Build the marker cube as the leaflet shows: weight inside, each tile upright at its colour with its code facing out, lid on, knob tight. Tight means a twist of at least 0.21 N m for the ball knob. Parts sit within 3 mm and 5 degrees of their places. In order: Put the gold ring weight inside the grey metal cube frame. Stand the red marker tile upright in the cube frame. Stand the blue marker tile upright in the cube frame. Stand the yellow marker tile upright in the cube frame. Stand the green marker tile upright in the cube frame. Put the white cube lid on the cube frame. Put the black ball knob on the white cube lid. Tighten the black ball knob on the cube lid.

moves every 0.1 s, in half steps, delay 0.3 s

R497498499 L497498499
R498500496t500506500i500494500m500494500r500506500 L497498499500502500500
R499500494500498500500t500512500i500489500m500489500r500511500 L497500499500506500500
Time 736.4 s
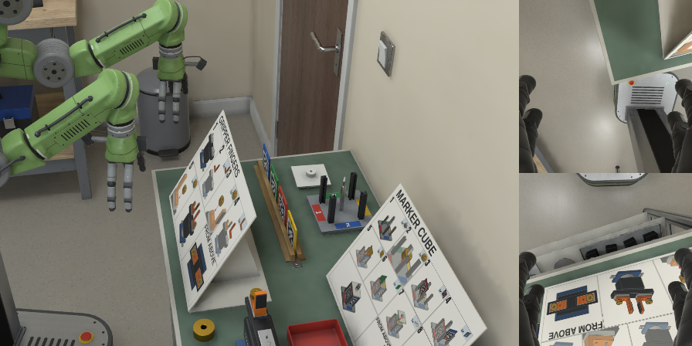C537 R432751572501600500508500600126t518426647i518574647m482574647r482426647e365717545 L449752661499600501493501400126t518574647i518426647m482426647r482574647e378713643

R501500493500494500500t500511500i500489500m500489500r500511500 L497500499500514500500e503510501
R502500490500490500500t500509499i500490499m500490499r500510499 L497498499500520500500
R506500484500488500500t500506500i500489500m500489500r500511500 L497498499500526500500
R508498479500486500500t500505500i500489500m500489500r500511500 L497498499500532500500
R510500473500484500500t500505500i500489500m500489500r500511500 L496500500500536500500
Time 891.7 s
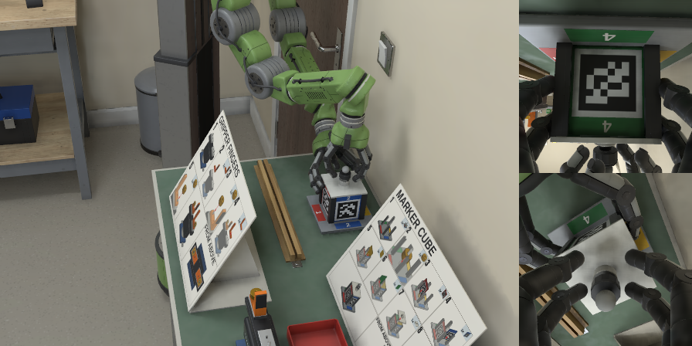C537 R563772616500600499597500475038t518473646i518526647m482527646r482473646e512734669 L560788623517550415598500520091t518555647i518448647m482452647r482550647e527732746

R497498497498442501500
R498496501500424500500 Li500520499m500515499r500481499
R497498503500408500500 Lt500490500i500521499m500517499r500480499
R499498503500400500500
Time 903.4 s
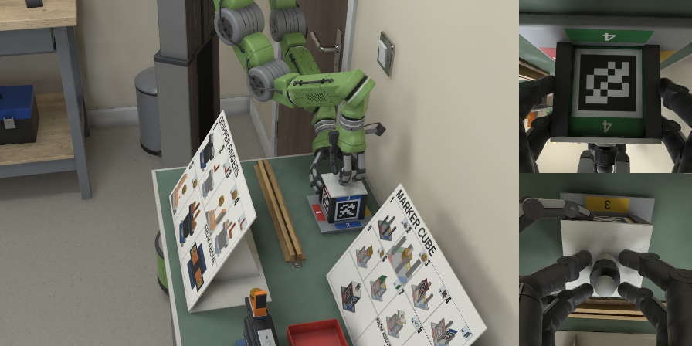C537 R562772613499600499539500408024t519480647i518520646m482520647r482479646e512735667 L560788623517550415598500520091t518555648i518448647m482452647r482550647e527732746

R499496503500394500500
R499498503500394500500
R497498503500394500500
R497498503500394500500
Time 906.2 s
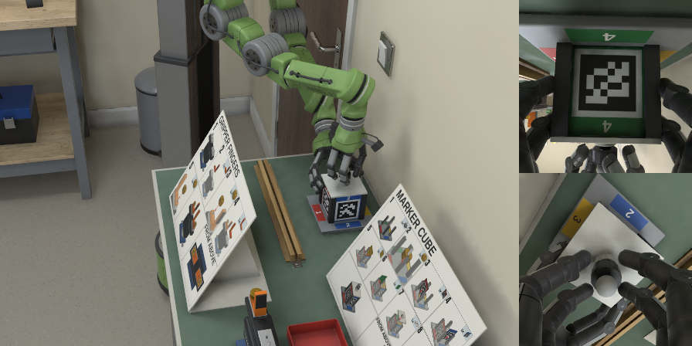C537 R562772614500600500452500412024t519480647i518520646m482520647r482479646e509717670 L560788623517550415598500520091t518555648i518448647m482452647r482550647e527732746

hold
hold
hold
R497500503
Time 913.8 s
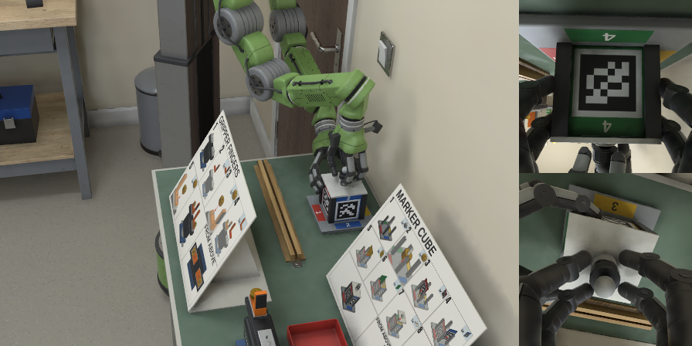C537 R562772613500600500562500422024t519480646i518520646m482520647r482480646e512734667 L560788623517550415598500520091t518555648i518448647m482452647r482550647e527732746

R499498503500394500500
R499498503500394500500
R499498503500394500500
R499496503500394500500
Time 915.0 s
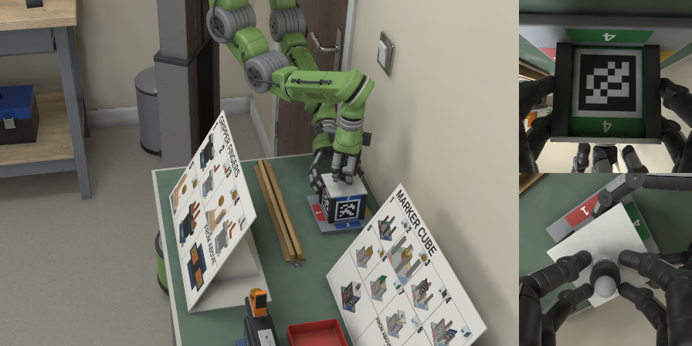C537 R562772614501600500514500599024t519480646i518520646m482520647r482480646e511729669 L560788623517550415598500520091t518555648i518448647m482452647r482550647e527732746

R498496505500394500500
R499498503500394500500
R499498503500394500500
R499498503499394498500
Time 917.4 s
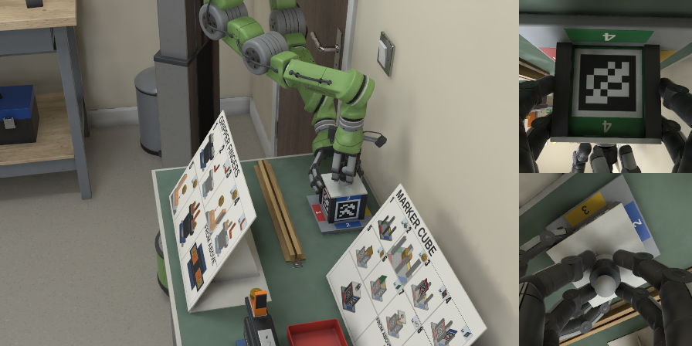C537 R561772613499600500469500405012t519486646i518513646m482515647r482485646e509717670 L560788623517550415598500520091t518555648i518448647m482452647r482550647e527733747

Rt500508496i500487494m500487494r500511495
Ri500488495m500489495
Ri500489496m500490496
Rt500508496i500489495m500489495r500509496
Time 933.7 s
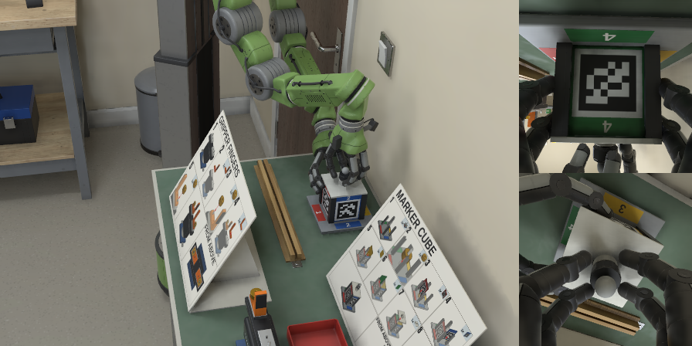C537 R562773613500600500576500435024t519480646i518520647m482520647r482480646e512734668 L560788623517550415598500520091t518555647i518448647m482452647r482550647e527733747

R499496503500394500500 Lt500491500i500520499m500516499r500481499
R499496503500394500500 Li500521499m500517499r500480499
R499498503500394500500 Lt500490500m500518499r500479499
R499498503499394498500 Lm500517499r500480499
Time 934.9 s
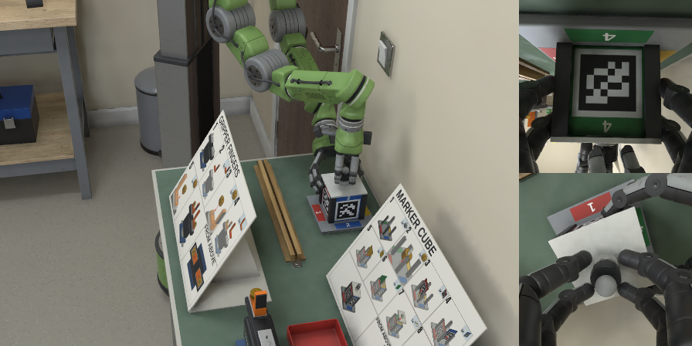C537 R562773614501600500494500600024t519480646i518520647m482520647r482480646e511728669 L560788623517550415598500520091t518555648i518448647m482452647r482550647e527733747

R499498503500394500500 Lt500491501i500520500m500517499r500481500
R497498503499394498500 Lt500492501i500519500m500516499
R499496503499394498500
R499498503498396501500
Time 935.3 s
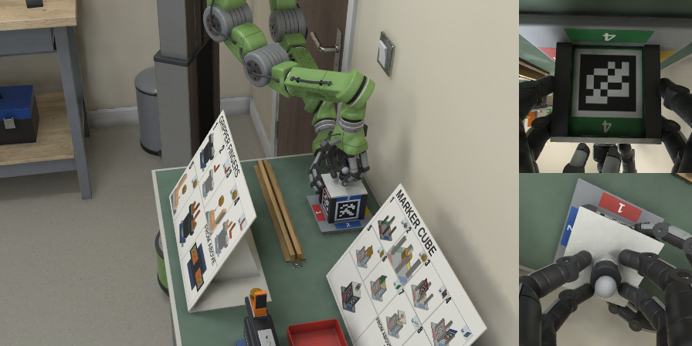C537 R562773614500600501426499567024t519480646i518520647m482520647r482480646e510724669 L560788623517550415598500520091t518555647i518448647m482452647r482550647e527733747

R499498503498394501500 Lt500490500i500521499m500517499r500480499
R499498503500394500500
R499498503500394500500
R499498503500394500500
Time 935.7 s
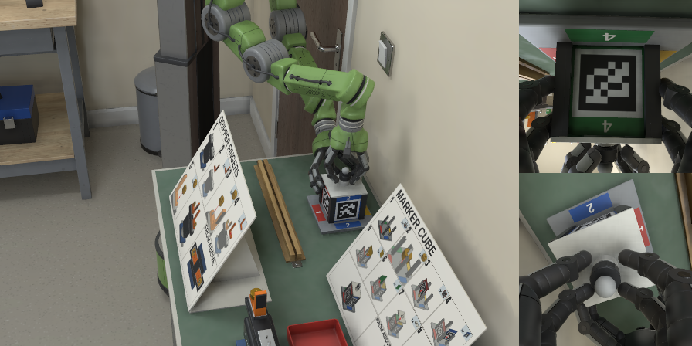C537 R561773614499600500400499496024t519480646i518520647m482520647r482480646e510721670 L560788623517550415598500520091t518555647i518448647m482452647r482550647e527733747

R499496503500394500500 Lt500491501i500519500m500516499r500481499
R499496503500398500500
R497498503500420500500 Lt500492501i500518500m500514500r500483500
R499498503500446500500
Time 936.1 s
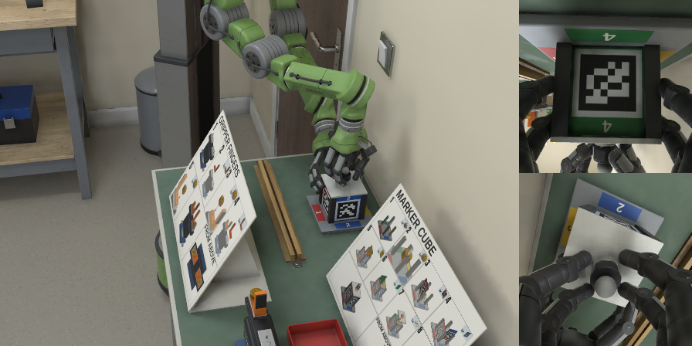C537 R561773613499600500432499427024t519480646i518520647m482520647r482480646e510718670 L560788623517550415598500520091t518555647i518448647m482452647r482550647e527733747

R499498503500474500500 Li500519499m500515499r500482499
R499498503500492500500 Lt500490500i500521499m500517499r500480499
Li500522499m500518499r500479499
hold
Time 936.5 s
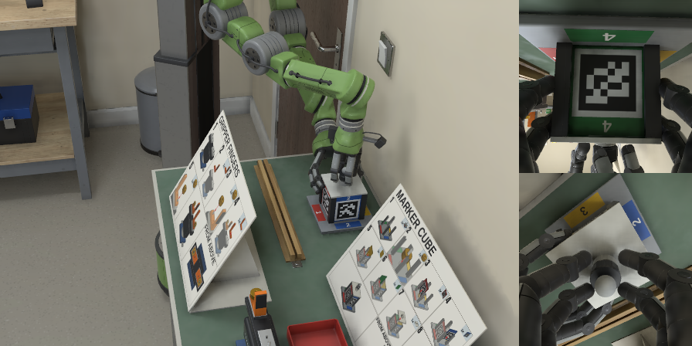C537 R562773613499600500468500405024t519480646i518520647m482520647r482480646e509717670 L560788623517550415598500520091t518555647i518448647m482452647r482550647e527733747

Rt500502500i500497500m500497500r500502500 Lt500491501i500520500m500516499r500481499
Rt500504500i500494500m500495500r500504500
Rm500495500r500504500 Lt500492501i500518500m500515500r500483500
Rt500504500i500494500m500495500r500504500
Rt500504500m500496500r500504500 Li500520499m500516499r500481499
Rt500502499i500495498m500495498r500504499 Lt500490501i500522500m500517499r500480499
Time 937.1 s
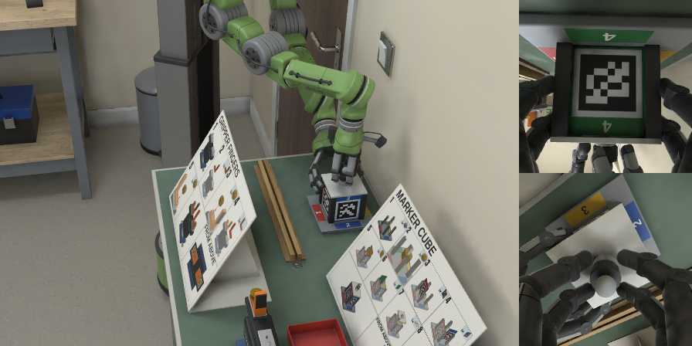C537 R561773613499600500469500405018t519483646i518517647m482517647r482483646e509717670 L560788623517550415598500520091t518555647i518448647m482452647r482550647e527733747

Rt500509496i500485493m500486494r500514494 Lm500518499r500479499
Rt500510496i500484493m500485494r500515494 Li500522499
Rt500508498i500487495m500489496r500511496
Rt500508497i500485493m500489495r500511495
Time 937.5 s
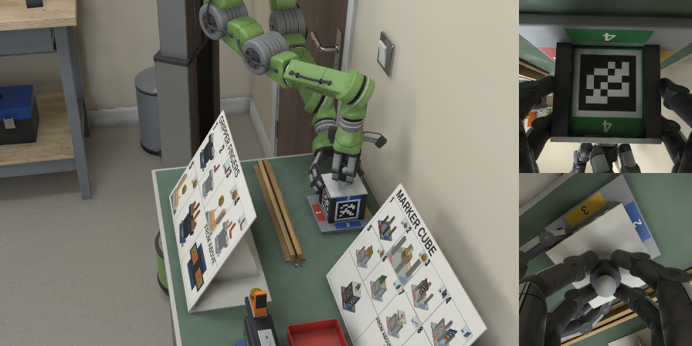C537 R561773613499600500469500405009t519487646i518512646m482511646r482488646e509717670 L560788623517550415598500520091t518555648i518448647m482452647r482550647e527733747

Rt499506498i500487495m500491496r500509496
Rt499503499i500490496m500494498r500506498
Rt499502499i500491497m500495498r500505498
R500496504500502500500t499501499i500493497m500497499r500503499
R500498504500512500500t499500499i500495497m500499499r500502499
R500498504499530498500t499499500i500496498m500500499r500501500
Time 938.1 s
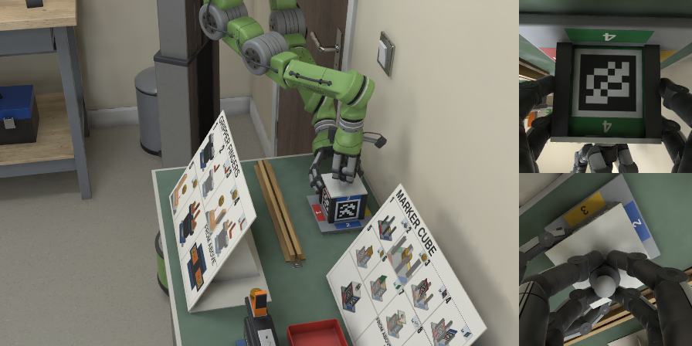C537 R561773613499600500469500405003t519491645i518509646m482507645r482491645e509717670 L560788623517550415598500520091t518555648i518448647m482452647r482550647e527733747

R500498504499560498500
R502498504500584500500t500504499i500492497m500494498r500505498
R501498502500596500500t500507497i500489495m500490496r500508496
R499498503500600500500m500489495
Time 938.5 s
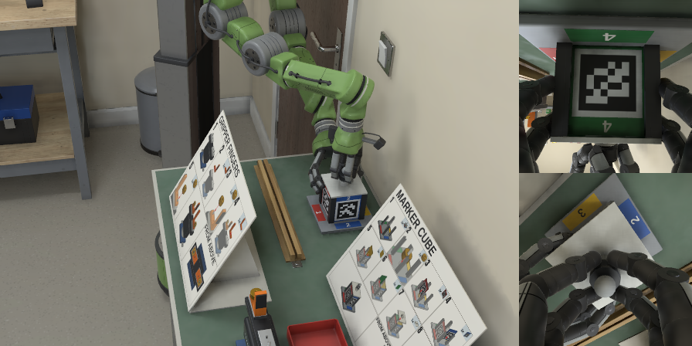C537 R561773614500600500448500415005t518489645i518509645m482509645r482492645e509718671 L560788623517550415598500520091t518555648i518448647m482452647r482550647e527733747

R499496503500600500500t500505498i500491496m500490496r500507497
R499496503500600500500t500504499i500493498m500491497r500505499
R499496503500600500500i500494498
R501496502498600501500i500497499m500493498r500502499
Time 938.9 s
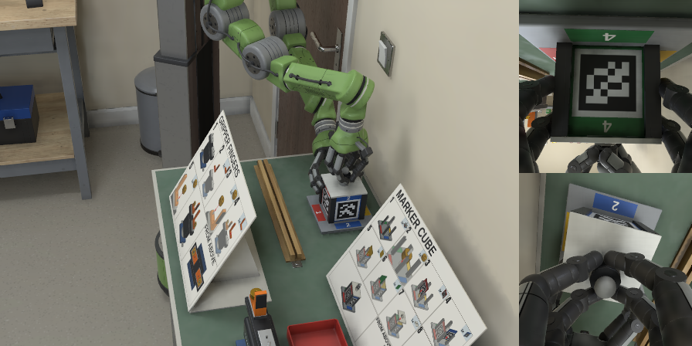C537 R561773614499600501405500470000t519490645i518506644m482509645r482494644e510721670 L560788623517550415598500520091t518555648i518448647m482452647r482550647e527733747

R501496502498600501500t500503500i500500499m500496499r500500499
R499496503499596498500t500502500i500503500m500497499r500498501
R499494503499578498500t499500500i500505501m500499499r500494502
R499494503500556500500i500504503m500497500r500494503
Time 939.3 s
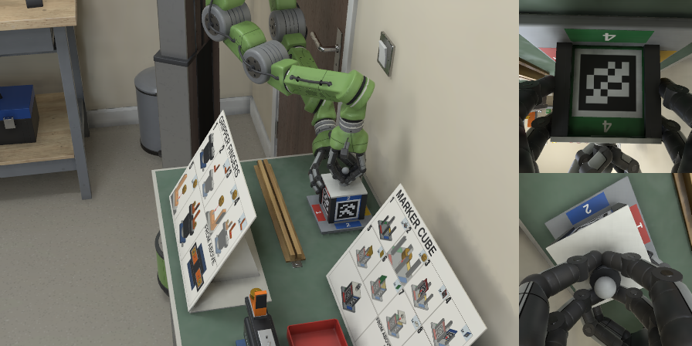C537 R562773614500600501408499540000t519491645i518502643m482509645r482498643e510723670 L560788623517550415598500520091t518555648i518448647m482452647r482550647e527733747

R499494503500530500500i500506504m500497500r500492504
Rt500501500i500508504m500497500r500490504
Rr500489504
Rm500498499
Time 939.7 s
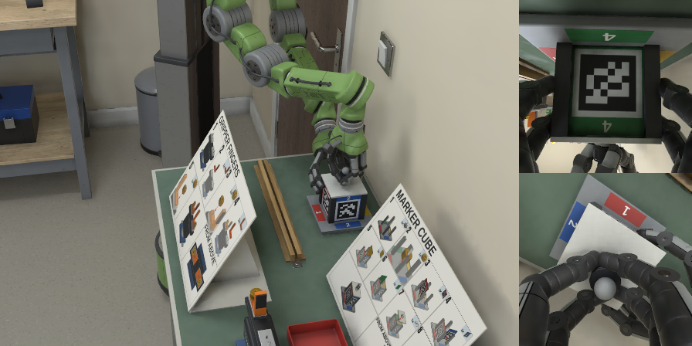C537 R562773614500600501432500573000t518489646i518499643m482510646r482500642e510725670 L560788623517550415598500520091t518555648i518448647m482452647r482550647e526733747

Rt500501500
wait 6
Ri500505502m500499500r500494502
Rt500501500i500501500m500499500r500499500
Rt500499500m500501500
Rt500498500i500502500m500502500r500498500
Rt500497500i500504501m500503500r500496501
Rt500497500i500505501m500503500r500495501
Rt500492500i500518503m500508500r500483503
Rt500488500i500529503m500513500r500472504
Rt500484500i500541503m500516500r500460504
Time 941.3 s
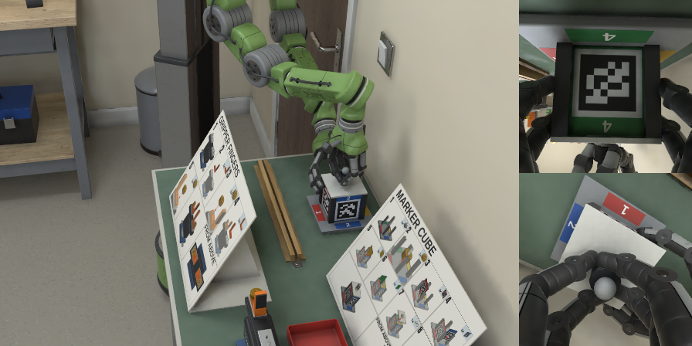C537 R562774614500600501432500574000t519486647i518499642m482513647r482501642e510725670 L560788623517550415598500520091t518555648i518448647m482452647r482550647e526733747

Rt500487500i500548503m500514500r500452503
Rt500493500i500532501r500469502
Ri500504501r500496501
Ri500491502r500508502
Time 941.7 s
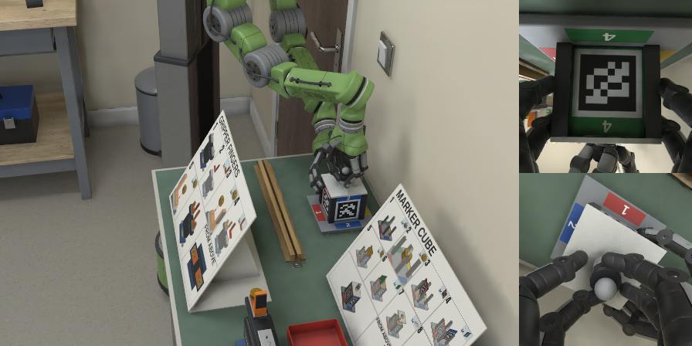C537 R562773614501600500432500574038t519471647i518525645m482527647r482476645e510725669 L560788623517550415598500520091t518555648i518448647m482452647r482550647e527733747

Ri500489502r500510501
hold
Ri500497500
hold
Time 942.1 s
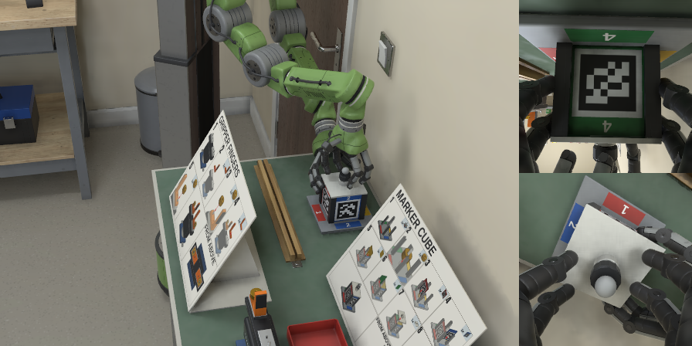C537 R562773614501600501433500574055t519467647i518538646m482533647r482463647e510725669 L560788623517550415598500520091t518555648i518448647m482452647r482550647e527733747

Lt500494500i500512500m500510500r500488500
Lt500499500i500501500m500501500r500499500
Lt500501500i500499500m500499500r500501500
Lt500502500i500499500m500499500r500502500
Lt500502500i500499500m500499500r500502500
Lt500503500i500498500m500498500r500503500
Lt500506499i500492500m500489500r500508500
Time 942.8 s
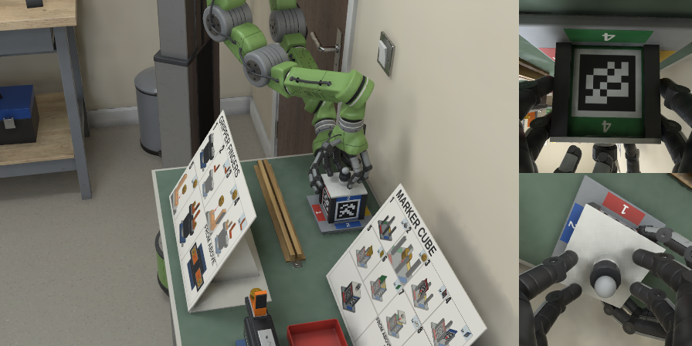C537 R562773614501600501433500574051t519467647i518533647m482533647r482467647e510725669 L560788623517550415598500520095t518557648i518445647m482450647r482553647e527733747

Lt500510499i500487500m500483500r500513500
Lt500509499r500512499
Lt500505500
hold
Lm500499499
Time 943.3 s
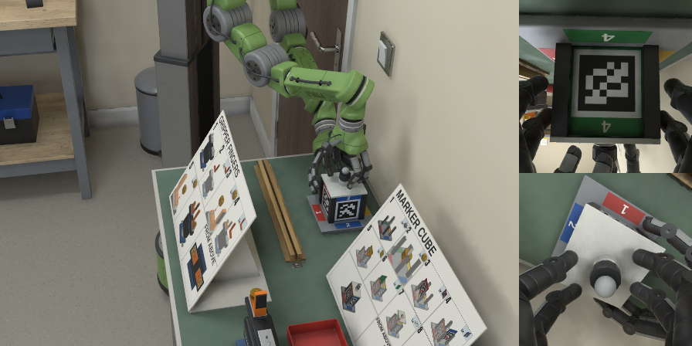C537 R562773614501600501433500574051t519467647i518533647m482533647r482467647e510725670 L560788623517550415598500520117t518567647i518434647m482434647r482564647e527733747

Lr500501500
hold
hold
hold
R499492503 L497496508
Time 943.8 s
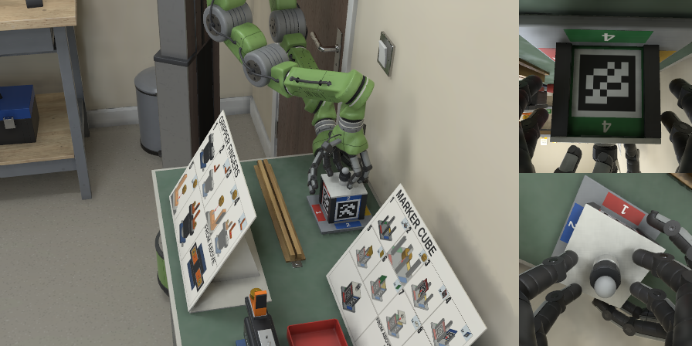C537 R562773614501600501433500574051t519467647i518533647m482533647r482467647e510725669 L560788623517550415598500520120t518568647i518432647m482432646r482568646e527733747

R499488503 L496490515
R499480503 L495484527
R497472503 L493478536
R499466503 L492476544
R499464503 L489472547
R499462503 L487472548
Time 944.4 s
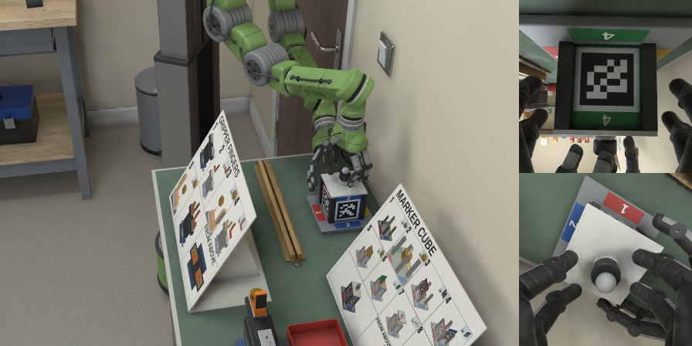C537 R562770614501600501433500574051t519467647i518533647m482533647r482467647e510724669 L559786626517550415598500520120t518568647i518432647m482432646r482568646e525737753

R497462503 L486474546
R496462502 L485474544
R495462503 L484472547
R490462502 L484472547
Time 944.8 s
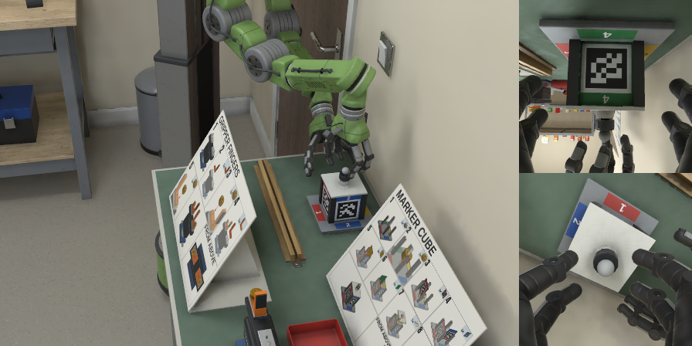C537 R562763614501600501433500574051t519467647i518533647m482533647r482467647e511720669 L557781636517550415598500520120t518568647i518432647m482432646r482568646e522741764

R486462504e495466503 L485472549e493508523
R485462505 L482474548
R483464506e492464506 L480474547e492506526
R481470507 L481478544
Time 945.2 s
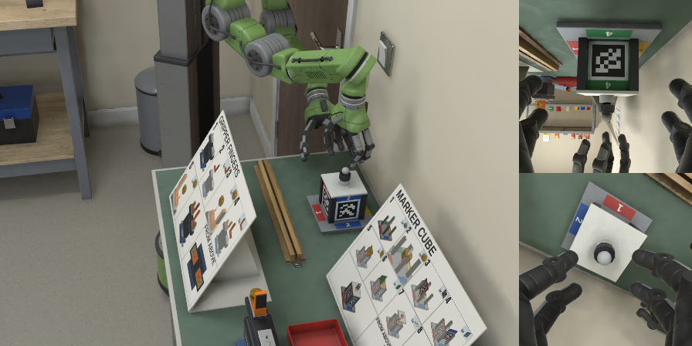C537 R561755614501600500433500574051t519467647i518533647m482533647r482467647e510714669 L554775646517550415598500520120t518568647i518432647m482432646r482568646e518744774

R482472504 L485478538
R486480502e493478503 L487486528e495504518
R490486502 L492490517
L495494509
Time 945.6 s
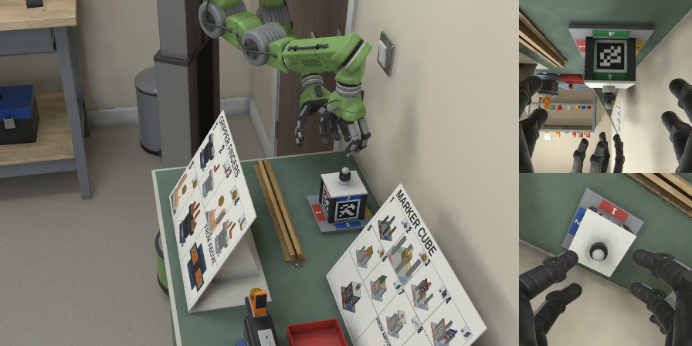C537 R557748615501600501433500574051t519467647i518533647m482533647r482467647e508709670 L551770655517550415598500520120t518568647i518432647m482432646r482568646e516745783

hold
hold
hold
hold
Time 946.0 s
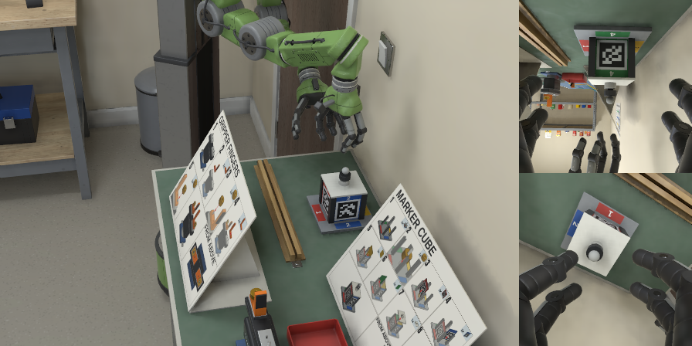C537 R556746615501600501433500574051t519467647i518533647m482533647r482467647e507706670 L549768658517550415598500520120t518568647i518432647m482432646r482568646e515746785

hold
hold
hold
hold
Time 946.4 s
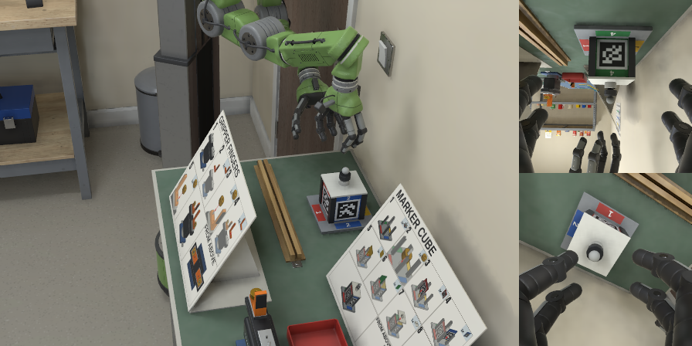C537 R556746615501600501433500574051t519467647i518533647m482533647r482467647e507706670 L549768658517550415598500520120t518568647i518432647m482432646r482568646e515746785

hold
hold
hold
hold
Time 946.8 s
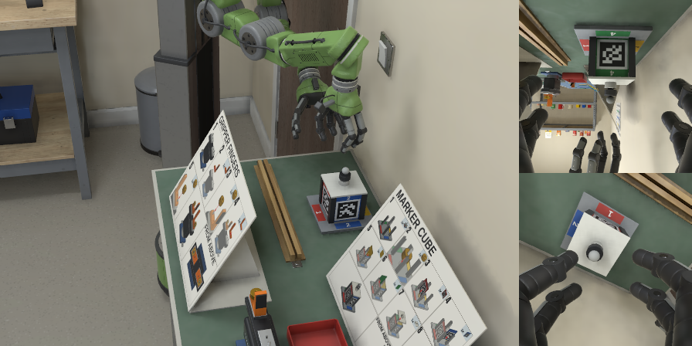C537 R556746615501600501433500574051t519467647i518533647m482533647r482467647e507706670 L549768658517550415598500520120t518568647i518432647m482432646r482568646e515746785

done
